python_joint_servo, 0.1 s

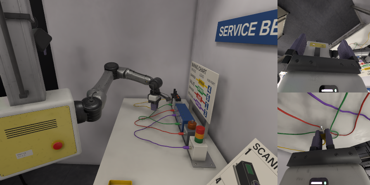R joints 112 30 82 116 -106 -79 4, 80 -653 949, 1 1 -100, -52 86 1, 14. L joints 148 3 -114 60 148 -106 53, 448 -9 1310, 0 0 -100, 0 -100 0, 94. Torso joints 199. Base. Camera -691 -115 1401, 83 -45 -34, -48 -88 0
right.servo_j([1.962, 0.521, 1.436, 2.019, -1.856, -1.383, 0.066])
right.gripper.move(0.014)
left.servo_j([2.582, 0.050, -1.985, 1.044, 2.591, -1.848, 0.920])
left.gripper.move(0.094)
torso.move(0.199)
base.move(0.000, 0.000, 0.000)

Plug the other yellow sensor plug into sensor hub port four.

right.servo_j([2.029, 0.665, 1.402, 1.935, -1.871, -1.343, -0.245])
right.gripper.move(0.000)
left.servo_j([2.582, 0.049, -1.985, 1.042, 2.590, -1.849, 0.919])
